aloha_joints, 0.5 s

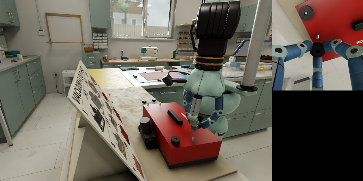R joints -46 42 73 -4 61 -166, 423 434 145, 0 0 -100, -83 -55 0, 19, tips 0 -18 146, 15 9 146, -15 8 146. Torso joints 311. Base. Camera 690 705 353, -30 -90 -33, -95 31 2
[-0.797, 0.738, 1.282, -0.075, 1.063, -2.894, 0.14, 0.000, -0.018, 0.146, 0.015, 0.009, 0.146, -0.015, 0.008, 0.146, 0.311, 0.000, 0.000, 0.000]

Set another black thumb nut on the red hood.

[-0.793, 0.754, 1.295, -0.076, 1.032, -2.893, 0.03, 0.000, -0.007, 0.141, 0.000, 0.000, 0.137, 0.000, 0.000, 0.138, 0.311, 0.000, 0.000, 0.000]
